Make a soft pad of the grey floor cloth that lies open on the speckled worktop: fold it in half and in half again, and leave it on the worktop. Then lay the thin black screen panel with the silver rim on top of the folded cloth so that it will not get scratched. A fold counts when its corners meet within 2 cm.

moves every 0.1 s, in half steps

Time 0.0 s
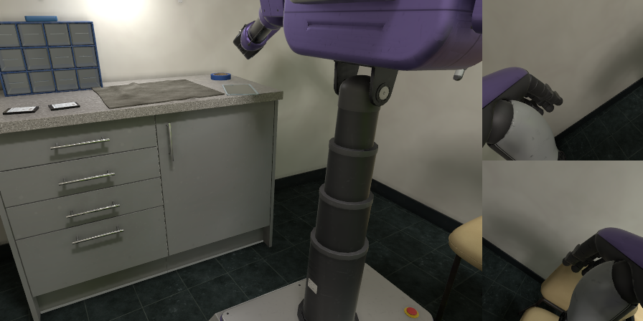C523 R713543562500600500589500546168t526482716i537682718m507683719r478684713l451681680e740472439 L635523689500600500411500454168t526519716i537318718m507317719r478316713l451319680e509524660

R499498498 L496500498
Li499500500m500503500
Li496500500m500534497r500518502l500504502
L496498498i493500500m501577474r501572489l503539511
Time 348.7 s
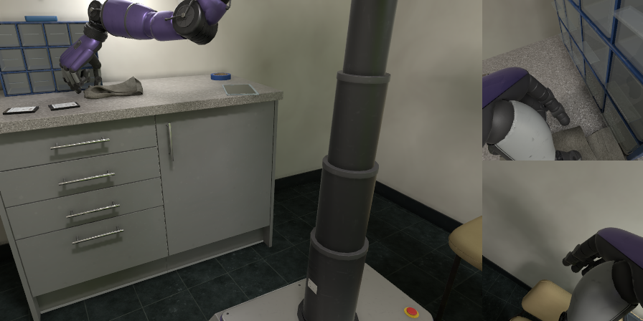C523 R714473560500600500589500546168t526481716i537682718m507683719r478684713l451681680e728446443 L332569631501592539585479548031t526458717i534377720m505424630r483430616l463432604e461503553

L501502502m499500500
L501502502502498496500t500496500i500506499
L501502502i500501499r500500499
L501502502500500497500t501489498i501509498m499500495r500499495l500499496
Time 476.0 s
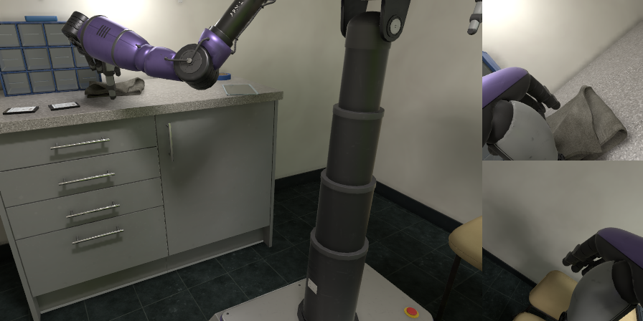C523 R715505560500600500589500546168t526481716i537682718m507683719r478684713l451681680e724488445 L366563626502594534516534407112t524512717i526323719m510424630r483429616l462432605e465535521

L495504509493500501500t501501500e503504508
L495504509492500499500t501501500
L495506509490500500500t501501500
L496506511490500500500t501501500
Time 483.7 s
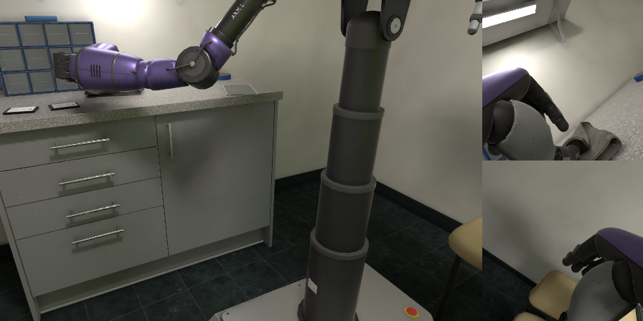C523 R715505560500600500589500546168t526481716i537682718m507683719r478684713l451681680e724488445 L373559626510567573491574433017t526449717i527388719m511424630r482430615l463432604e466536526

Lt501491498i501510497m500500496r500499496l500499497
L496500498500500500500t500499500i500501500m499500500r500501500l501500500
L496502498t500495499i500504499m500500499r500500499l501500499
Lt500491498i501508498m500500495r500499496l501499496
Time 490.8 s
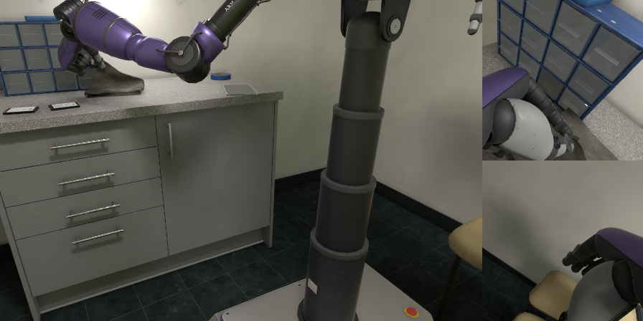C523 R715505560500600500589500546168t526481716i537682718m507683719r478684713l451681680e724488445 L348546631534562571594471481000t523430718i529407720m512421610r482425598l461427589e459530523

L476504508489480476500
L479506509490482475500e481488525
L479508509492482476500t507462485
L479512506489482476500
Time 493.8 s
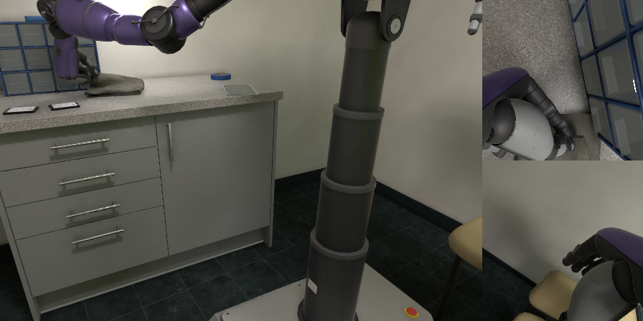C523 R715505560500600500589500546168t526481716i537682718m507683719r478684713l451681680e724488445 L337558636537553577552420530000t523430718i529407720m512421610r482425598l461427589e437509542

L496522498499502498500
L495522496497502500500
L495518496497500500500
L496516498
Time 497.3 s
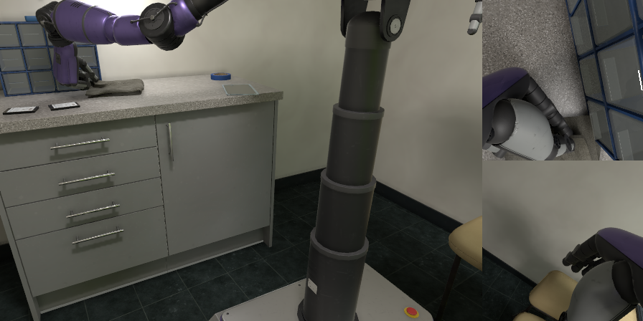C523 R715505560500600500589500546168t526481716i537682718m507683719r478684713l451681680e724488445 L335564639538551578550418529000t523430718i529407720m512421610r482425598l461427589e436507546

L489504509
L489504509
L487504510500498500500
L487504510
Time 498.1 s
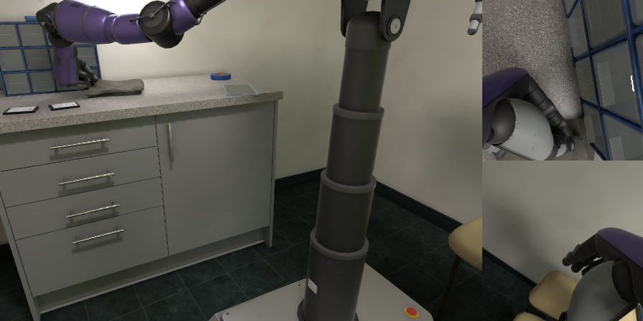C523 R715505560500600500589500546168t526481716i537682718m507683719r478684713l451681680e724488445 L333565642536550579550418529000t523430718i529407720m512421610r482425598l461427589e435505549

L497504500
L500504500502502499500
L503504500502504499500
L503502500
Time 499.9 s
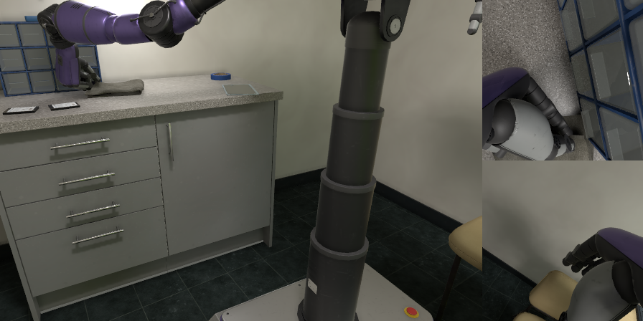C523 R714505560500600500589500546168t526481716i537682718m507683719r478684713l451681680e724488445 L335565644539549578550418527000t523430718i529407720m512421610r482425598l461427589e434505550

L489498506500498500500
L491498505
hold
hold
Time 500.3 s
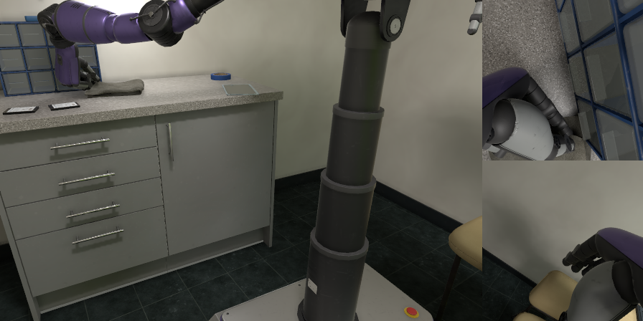C523 R715505560500600500589500546168t526481716i537682718m507683719r478684713l451681680e724488445 L334565645539549578550418527000t523430718i529407720m512421610r482425598l461427589e434504551

hold
hold
L498500497498498501500t506465486i506533486
L499500493497496502500t506471490i505527490m500500499r500499499
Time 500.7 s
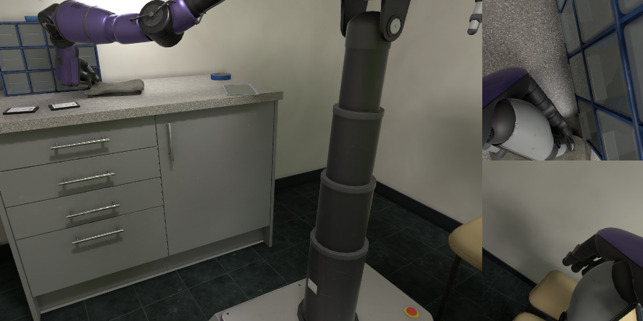C523 R714505560500600500589500546168t526481716i537682718m507683719r478684713l451681680e724488445 L334565645538550578551418528000t523430718i529407720m512421610r482425598l461427589e434505550

L503498490497496502500t505478493i503520493l500499499
L504500492496498501500t504482494i502516494
L501500492496498501500t503484495i501513495l501500500
L498500494497498500500t504486496i502511496
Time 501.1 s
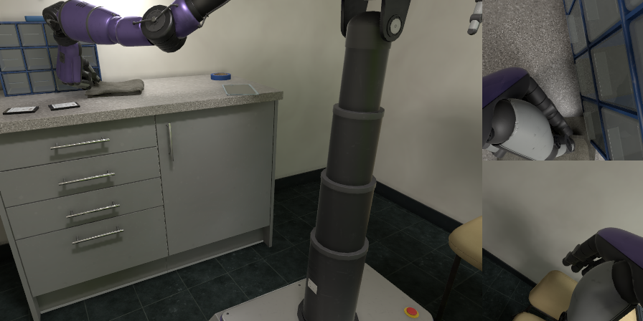C523 R715505560500600500589500546168t526481716i537682718m507683719r478684713l451681680e724488445 L335565643534554577552421533000t523430718i529407720m512421609r483424597l461426588e437509547

Lt504488497i501511497
L498500497t504489497i501510497m500500501r499500500
L497500500t504489497i501509497e514520499
Lt504489497r500501501l501500501e514520499
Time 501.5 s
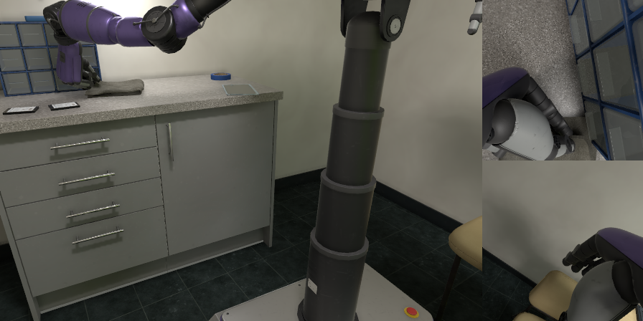C523 R715505560500600500589500546168t526481716i537682718m507683719r478684713l451681680e724488445 L335565642533555577551421534000t523431719i528406721m512421610r482424598l461427588e437509547

Lt504490497m500501502l501501502
Li501508498m500501502r500501502l501501502
Lt504491498m500501503l501501502
Lr500501502l501501502
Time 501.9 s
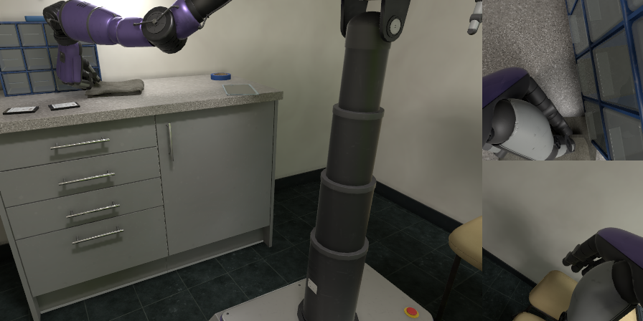C523 R715505560500600500589500546168t526481716i537682718m507683719r478684713l451681680e724488445 L335565642534554577551421534000t523431719i528405721m512422612r482426600l462428591e437509548

Lm500500502
Lm500500502l501500502
Lr500500501
Ll501500501
hold
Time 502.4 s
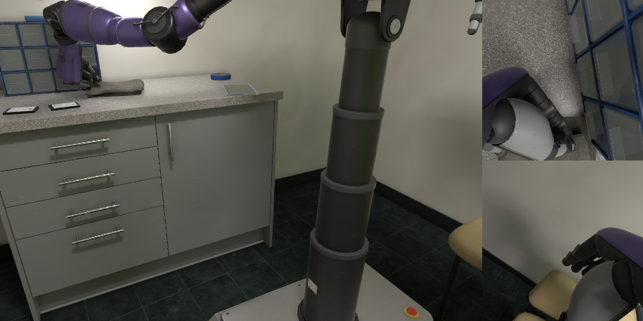C523 R715505560500600500589500546168t526481716i537682718m507683719r478684713l451681680e724488445 L335565642534555577551421534000t524430719i528405721m512422615r483426602l462428593e437509548

hold
hold
Lm500500501
hold
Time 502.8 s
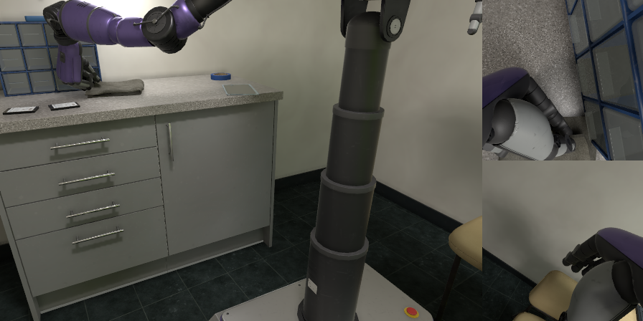C523 R715505560500600500589500546168t526481716i537682718m507683719r478684713l451681680e724488445 L335565642534555577551421534000t525430719i528405721m512422615r483426602l462429593e437509548

hold
hold
hold
hold
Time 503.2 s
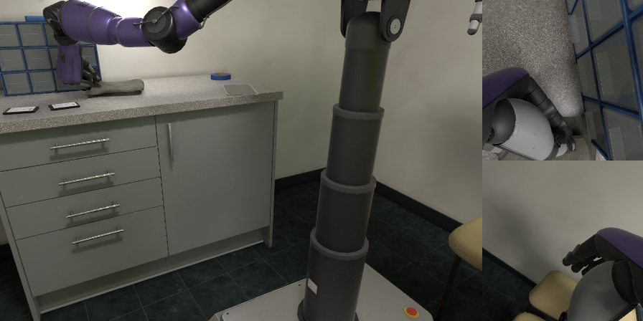C523 R715505560500600500589500546168t526481716i537682718m507683719r478684713l451681680e724488445 L335565642534555577551421534000t525431719i528405721m512422615r483426602l462429593e437509548

hold
hold
Lr500501501l501500501
hold
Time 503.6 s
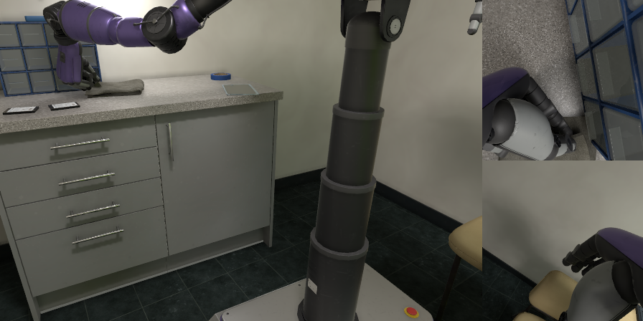C523 R715505560500600500589500546168t526481716i537682718m507683719r478684713l451681680e724488445 L335565642534554577551421534000t525431719i528405721m512422616r483426603l462429593e437509548

hold
hold
hold
hold
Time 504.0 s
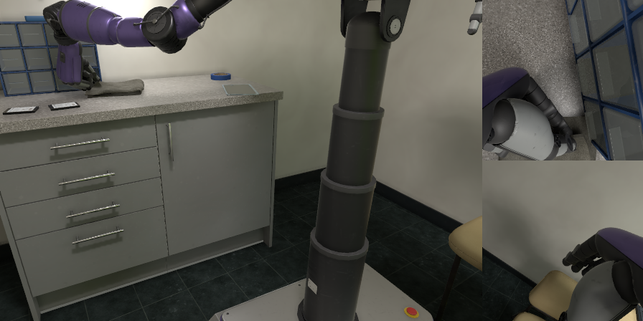C523 R715505560500600500589500546168t526481716i537682718m507683719r478684713l451681680e724488445 L335565642534555577551421534000t526430719i528405721m512422616r483427603l462429594e437509548

hold
hold
hold
hold
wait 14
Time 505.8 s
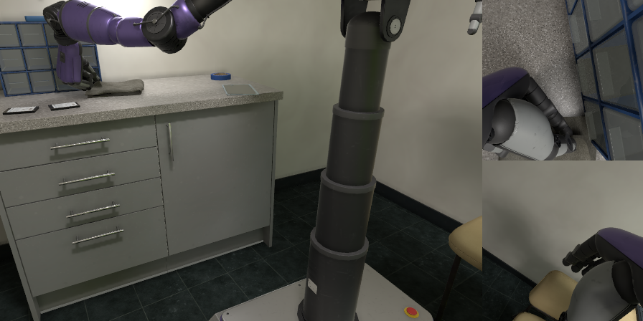C523 R715505560500600500589500546168t526481716i537682718m507683719r478684713l451681680e724488445 L335565642534555577551421534000t526431719i528405721m512422616r483427603l462429594e437509548

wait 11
L494500502498498501500
L494500505495494504500
L494500505495492504500
L494500505497494502500
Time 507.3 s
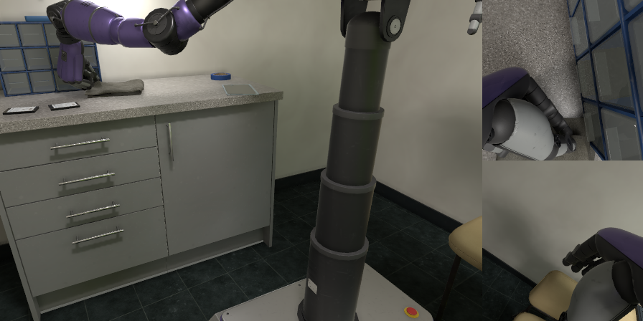C523 R715505560500600500589500546168t526481716i537682718m507683719r478684713l451681680e724488445 L335565643529557576551423538000t526431719i528405721m512422616r483427603l462429594e438511547

L494502502498498501500
hold
hold
hold
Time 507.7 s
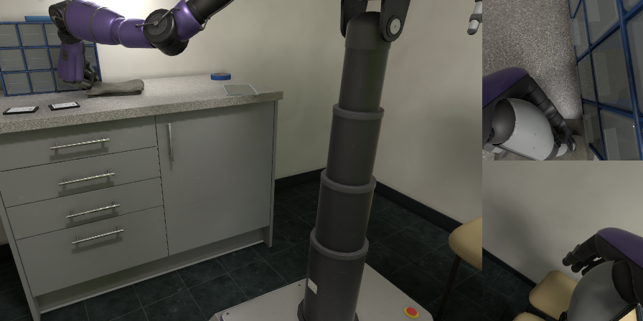C523 R714505560500600500589500546168t526481716i537682718m507683719r478684713l451681680e724488445 L334565644528558576552424539000t526431719i528405721m512422616r483427603l462429594e438511548

hold
hold
L497500500
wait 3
L499490498499498498500t501488496i502512496
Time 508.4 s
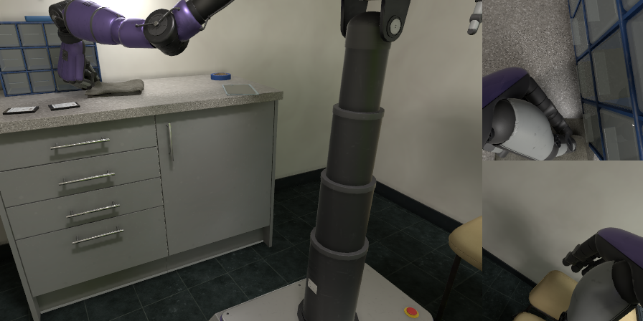C523 R715505560500600500589500546168t526481716i537682718m507683719r478684713l451681680e724488445 L335565644528558576552424539000t526431719i528405721m512422616r483427603l462429594e438511548

L500480497498496497500t502484495i503516495m500500498r499499498l501499498
L503474498496496495500m500500496r499499496l500499497
L505476496496496495500m500499496l500499497
L502476499m500499497r500498497l500499498
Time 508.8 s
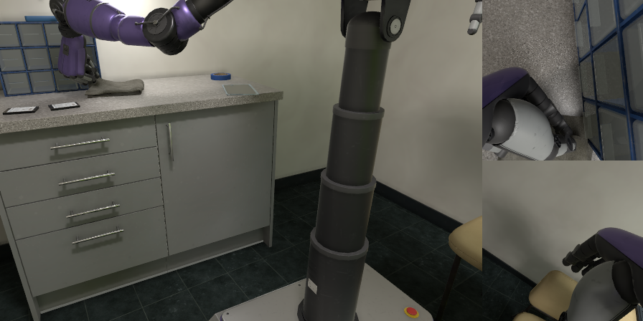C523 R715505560500600500589500546168t526481716i537682718m507683719r478684713l451681680e724488445 L336560643526560576548424543000t526430719i529405721m512422612r482426600l462428591e438510547

L500478500500500497500r500498498
L498480501m500500499l501500499
L500480503m500500499
L500478503
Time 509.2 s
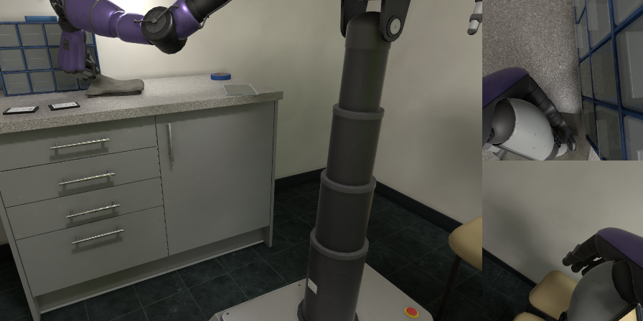C523 R714505560500600500589500546168t526481716i537682718m507683719r478684713l451681680e724488445 L336556643526560576547423544000t526430719i529405721m512421611r482425599l461427590e437509547

L498478501
L496490498r500500499
L495506496
L495520496
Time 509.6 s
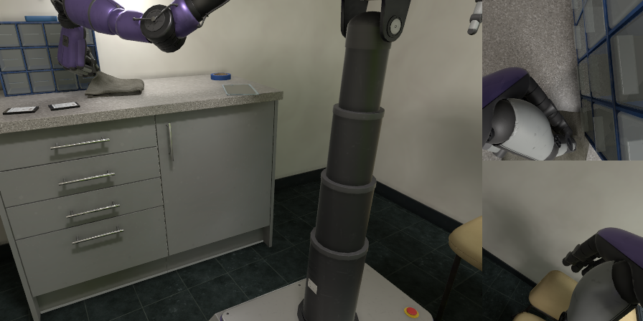C523 R715505560500600500589500546168t526481716i537682718m507683719r478684713l451681680e724488445 L336553644526560576547423544000t526430719i529405721m512421610r483425598l462427589e436508546

L493526498
L493526498
L494524495
L494522495
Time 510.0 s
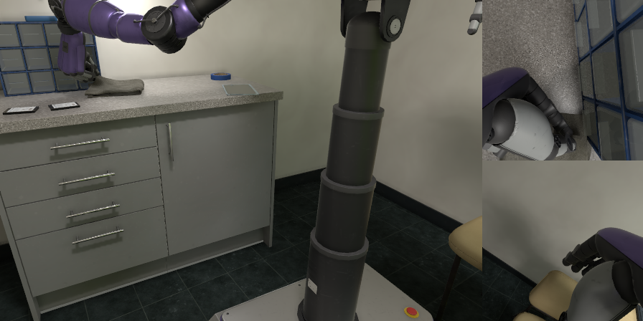C523 R715505560500600500589500546168t526481716i537682718m507683719r478684713l451681680e724488445 L336558643527559576547423543000t526430719i529405721m512421610r483425598l462427589e437509547

L493520498
L493518501
L493518501
L493518498
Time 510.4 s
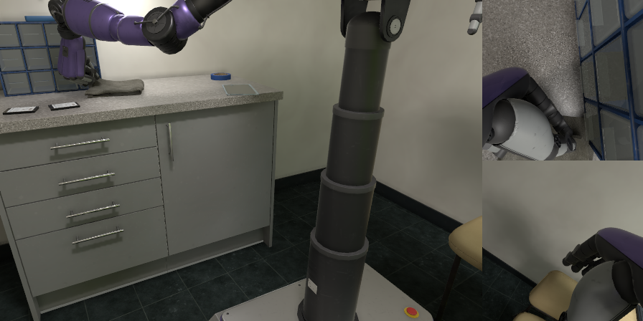C523 R715505560500600500589500546168t526481716i537682718m507683719r478684713l451681680e724488445 L335563643527559576547423543000t526430719i529405721m512421610r483425598l462427589e437509547

L493516498
L494510499
hold
hold
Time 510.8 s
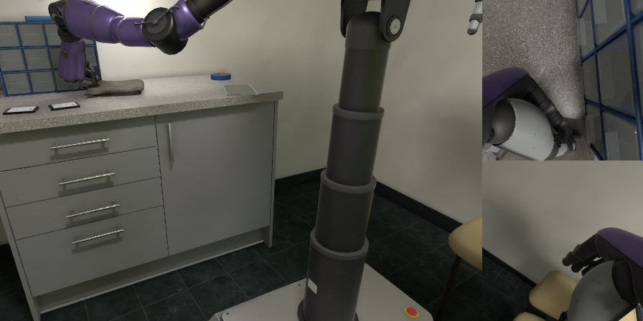C523 R715505560500600500589500546168t526481716i537682718m507683719r478684713l451681680e724488445 L335565643527559576547423543000t526430719i529405721m512421610r483425598l462427589e438510548

hold
L497502500500504500500
L500502503502508499500
L498502504503508498500
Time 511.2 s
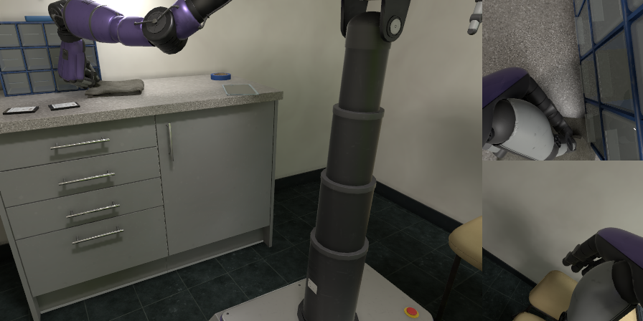C523 R715505560500600500589500546168t526481716i537682718m507683719r478684713l451681680e724488445 L335565643529559576548423541000t526430719i529405721m512421610r483425598l462427589e437509548

L498500501504506499500
L498498501503504500500t501490496i501510496m500501504r500501503l501501503
Lt501500498i500501498m499501510r500501507l501501506
L498496501t500506499i498489500m499502515r500506512l502505510
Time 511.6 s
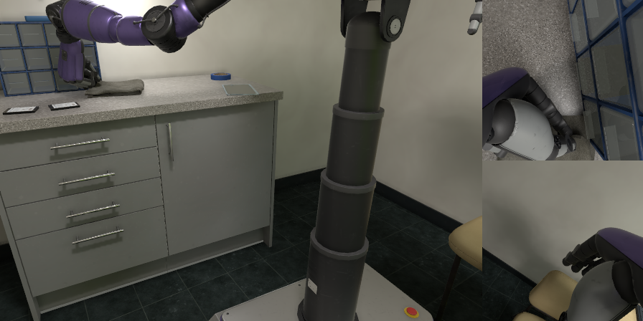C523 R715505560500600500589500546168t526481716i537682718m507683719r478684713l451681680e724488445 L336565644532557576549422538000t526431718i528404721m511422615r483426602l462428592e437508548

L498496501t501507500i499493499m500501509r500503513l501503511
L498496501t500507500m500500504
L500498500t500503500i500500499m500500504r500500504l500500503
L500500497r500500502l501500502
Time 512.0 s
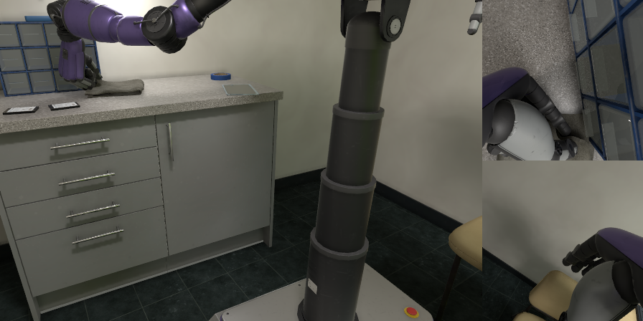C523 R715505560500600500589500546168t526481716i537682718m507683719r478684713l451681680e724488445 L336564644532557576549422538002t526438718i528398719m511423624r483429614l462431603e437509548

L504500495
L504500492m500501503
L504502492t500497500i500501500m500501501
L502502493t501494499i501504499m500500497r500500496l500499497
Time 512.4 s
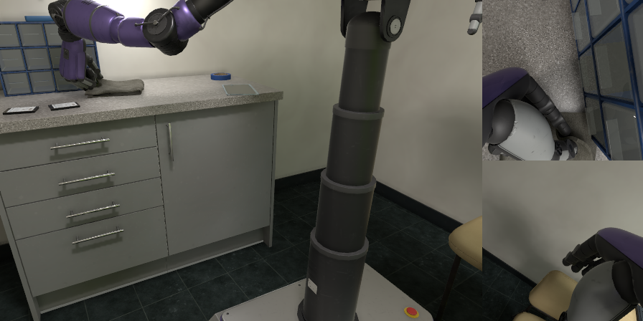C523 R715505560500600500589500546168t526481716i537682718m507683719r478684713l451681680e724488445 L338564643531558576550422539001t526438718i528399719m511424629r483429616l463432604e438511546

L502502496t501491498i501507498m500501494r500500495l501500495
Lt501494498m500501494r500500495l501499495
L498500497t500499500i500501500m500500494r500500495l501499496
Lt500501500i500499501m500500494r500499495l501499496
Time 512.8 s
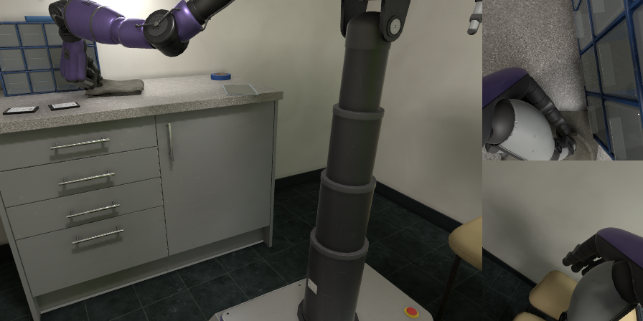C523 R715505560500600500589500546168t526481716i537682718m507683719r478684713l451681680e724488445 L339564642532557576549422538000t527432716i529404718m511425623r483429610l463431599e439511546

Lt500501500i500498501m500500495r500499495l500499496
Lt500501500m500499498r499498498l500499498
Lm500499501r499499501l500500501
Li499498501m500500504r499500503l500501503
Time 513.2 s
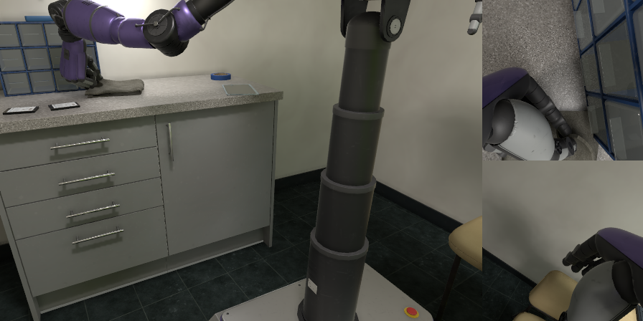C523 R715505560500600500589500546168t526481716i537682718m507683719r478684713l451681680e724488445 L339564642532557576549422538000t527434717i529402719m511423619r483428606l463429596e439511546

L494500502502502499500m500501505r500501504l501501504
L490500503t499501501m500500504l501501503
L487502503501502502500t500501501m500500503r500500503l501501503
L488502501500504503500m499500503
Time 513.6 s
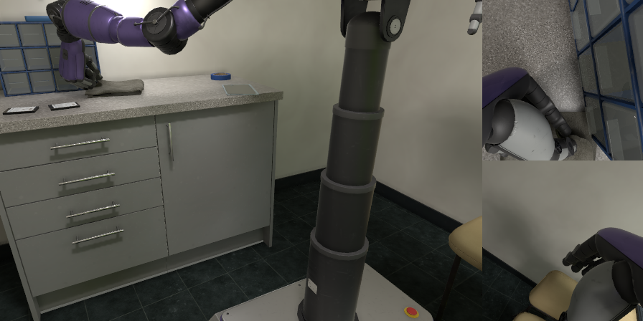C523 R715505560500600500589500546168t526481716i537682718m507683719r478684713l451681680e724488445 L338563643533556576550421537000t526435717i528401720m511424624r483429610l463431599e438510547

L487500500500502503500t500499500i500501500r500500502
L486498501500502503500l500500501
L487500503500502503500t500503500i500498500m500500504r500500504l500500503
L488500501500502503500
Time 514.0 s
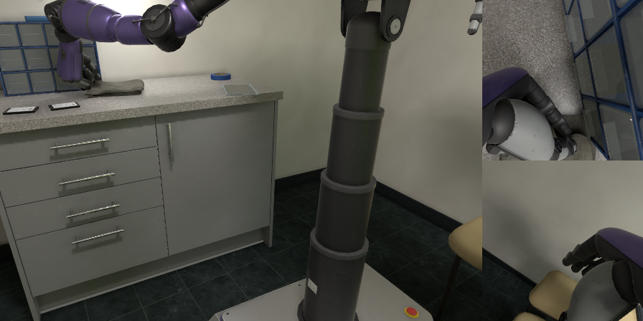C523 R715505560500600500589500546168t526481716i537682718m507683719r478684713l451681680e724488445 L336564643534557575552422535000t526434718i528401720m511424626r483429612l462431601e436508548

L493500501500500503500r500501503
hold
hold
L499498498496498505500t500503500i499497500
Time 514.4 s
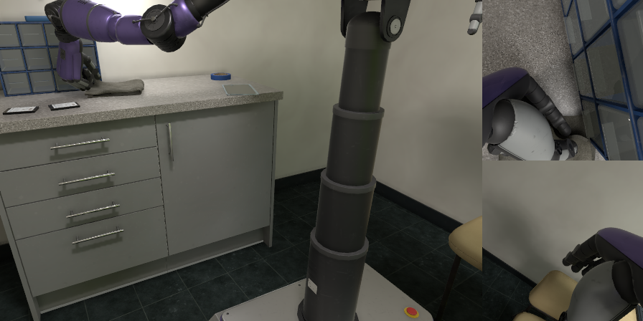C523 R715505560500600500589500546168t526481716i537682718m507683719r478684713l451681680e724488445 L336563643534557575553423535000t526438718i528399720m511424630r483430616l462431604e436508548

L501496502494498512500t500504500i499496500
L505496504493498513500t500504500i499495500
L505496504494500512500t500503500
L504498505496500511500t500504500i499495500e524530492
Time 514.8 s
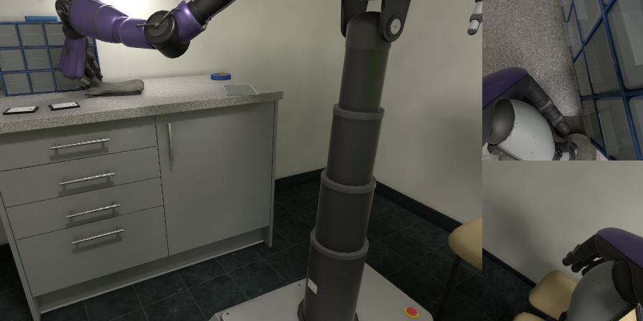C523 R715505560500600500589500546168t526481716i537682718m507683719r478684713l451681680e724488445 L336563644526565572560431541006t526442718i527396719m511424630r483430616l462431604e440513544

L502498503495500509500
L504498505495500509500t500504500i499494500
L505498504495500509500
L505498504495500509500t500505500i499494500
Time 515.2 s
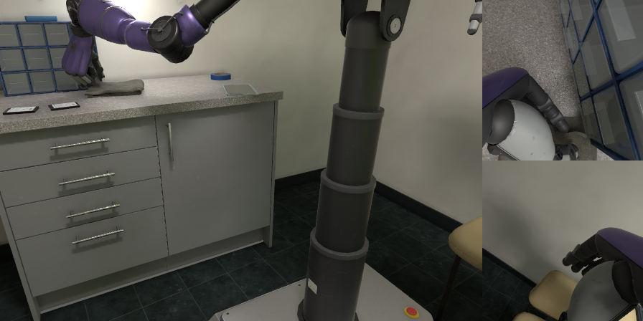C523 R715505560500600500589500546168t526481716i537682718m507683719r478684713l451681680e724488445 L337562644519571568565439545013t526446718i527391719m511424630r483430616l462431604e443516542

L504498505496502511500
L504500505496502511500t501505500i500494500
L505500504496500508500
L500498503498500504500
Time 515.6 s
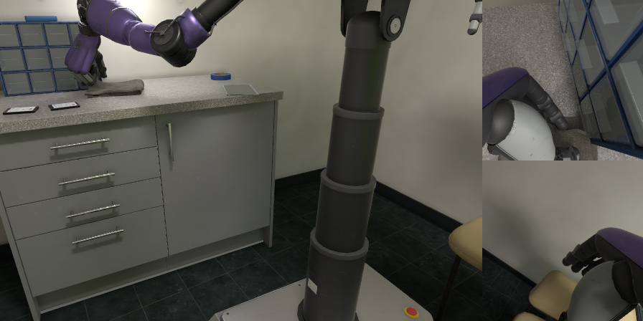C523 R715505560500600500589500546168t526481716i537682718m507683719r478684713l451681680e724488445 L338562645513575565570447547020t526451718i527386719m511424630r483430616l462431604e445519540

L492498499
L488498497i499499500
L488500494
L487500493
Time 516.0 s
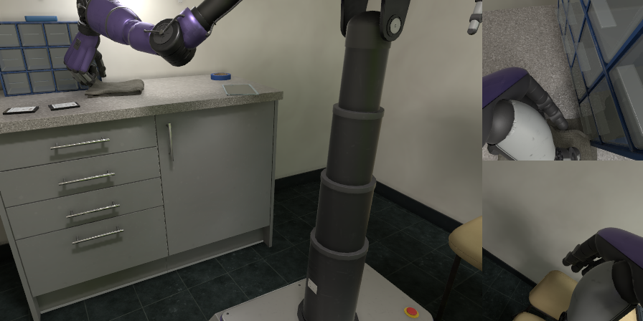C523 R714505560500600500589500546168t526481716i537682718m507683719r478684713l451681680e724488445 L337562645513575565571448547022t527452718i527385719m511424630r483430616l462431604e444518541

L487500493
L484500492
L484500492
L488500494
